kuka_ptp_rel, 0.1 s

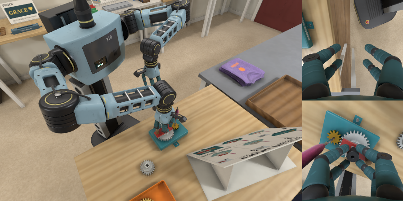R joints 99 26 -106 92 -82 74 -30, 495 -65 921, 3 7 -100, 5 -100 -7, 12, tips 19 -14 131, 19 14 131, -19 14 131, -19 -14 131. L joints 104 39 -101 132 -83 81 -112, 319 85 955, 0 0 -100, -92 39 0, 46, tips 19 31 131, 19 -31 131, -19 -31 131, -19 31 131. Torso joints 679. Base. Camera 677 -405 1531, -39 53 -75, 82 57 -3

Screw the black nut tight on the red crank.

R: PTP_REL {A1 -0.31, A2 -0.01, A3 0.35, A4 -0.01, A5 -0.41, A6 0.37, A7 -6.47}
